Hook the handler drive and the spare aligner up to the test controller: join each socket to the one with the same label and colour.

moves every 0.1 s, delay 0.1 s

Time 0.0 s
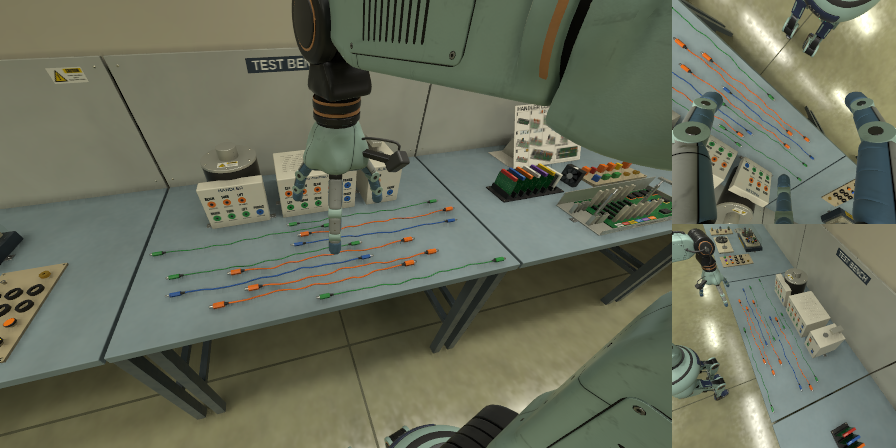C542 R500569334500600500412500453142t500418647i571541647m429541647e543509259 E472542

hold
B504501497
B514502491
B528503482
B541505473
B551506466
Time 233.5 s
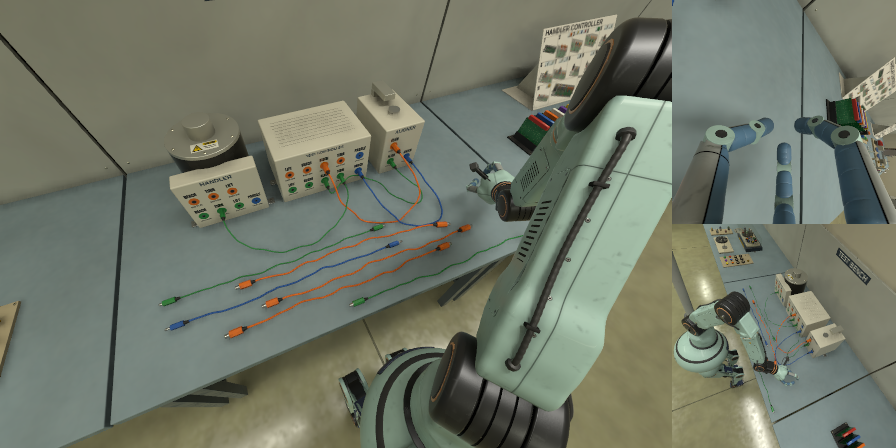C555 R615644391522553582591459502029t500478646i519511646m481511647e575532313 E478555

R526499479497518500500
R525501478498518500500
R523503478499518500500
R522506478499519499500
R521510479499519499500
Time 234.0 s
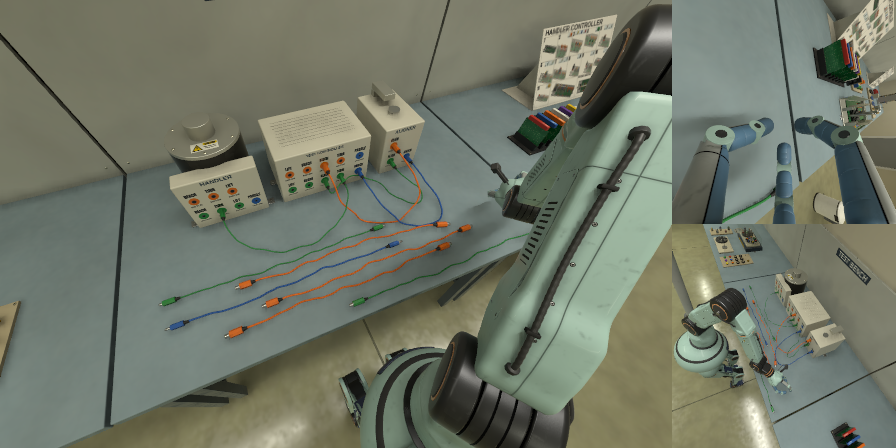C555 R631644378549557566587460471029t500478646i519511646m481511647e575530310 E478555

R521513479500518500500
R520515478500518500500
R519516478500519499500
R517518477499519499500
R516519477499518499500
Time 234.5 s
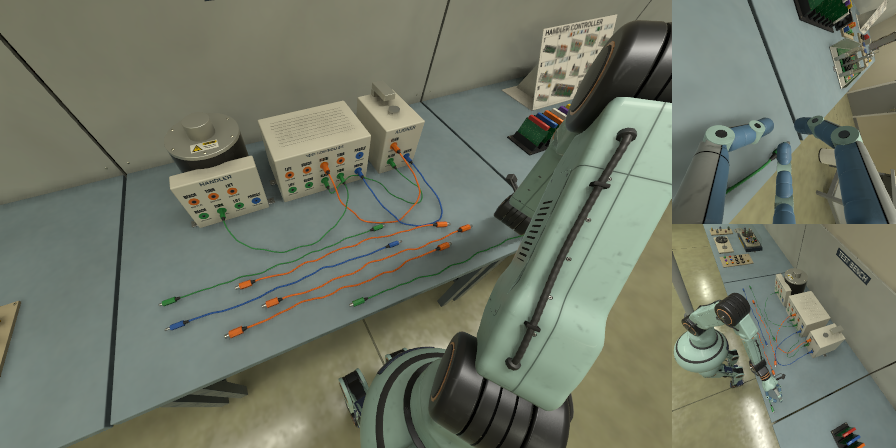C555 R642652365568557546572459444029t500478646i519511646m481511647e577535315 E478555

R512516482500514500500
R507511488500510500500
R503506493
hold
R500500500
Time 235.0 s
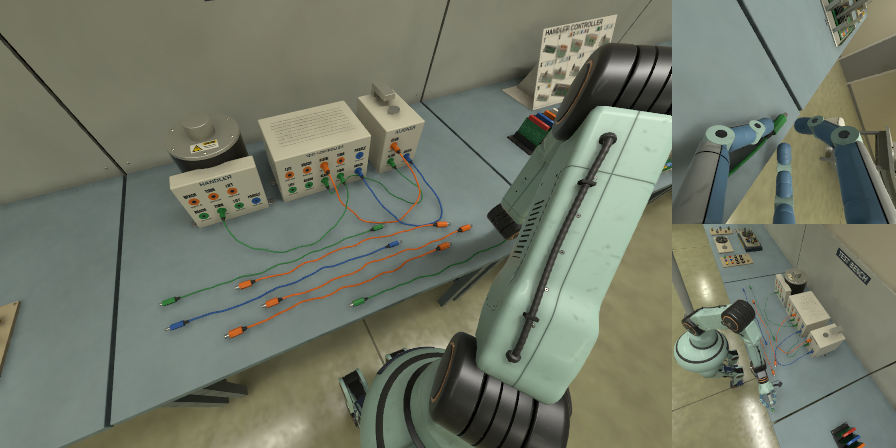C555 R647658357575557532560459431029t500478646i519511646m481511647e579540318 E478555

hold
hold
R506503504500501500500
R511506506
R511507505500501500500
R507507503
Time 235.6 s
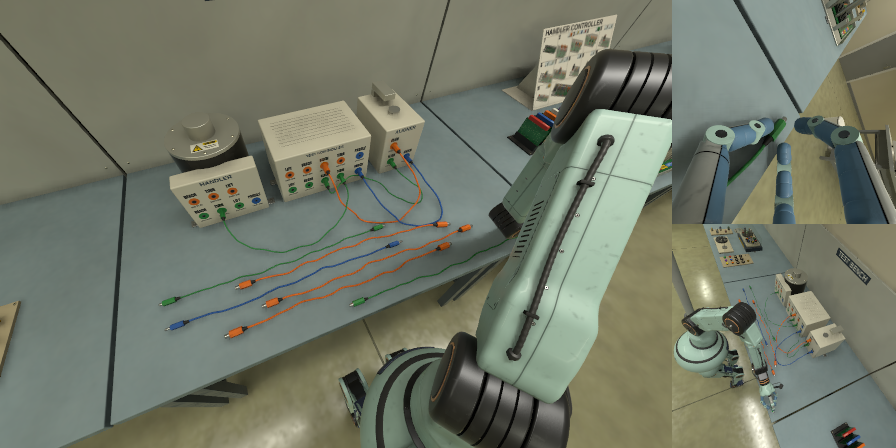C555 R650660359576558531559459431029t500478646i519511646m481511647e580541319 E478555

R503505501
R501503500
R500503500
hold
hold
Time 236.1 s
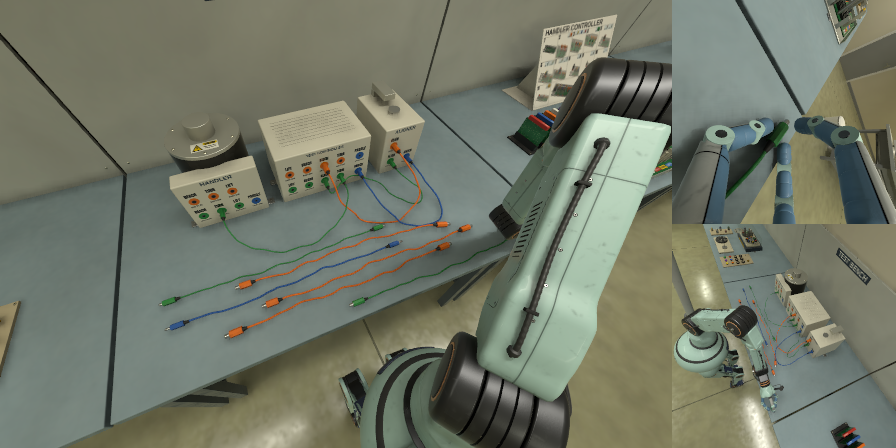C555 R652662360576557531559459431028t500478646i519511646m481511647e582544321 E478555

R500501500
hold
Rt500499501
Rm500499500
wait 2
R500502500t500504500i495497500m505497500
R500503500t500505500i491495500m509495500
R500504500i491495500m505497500
R500503499t500504501i495497500m505497500
Rt500500501i499499499m503498498
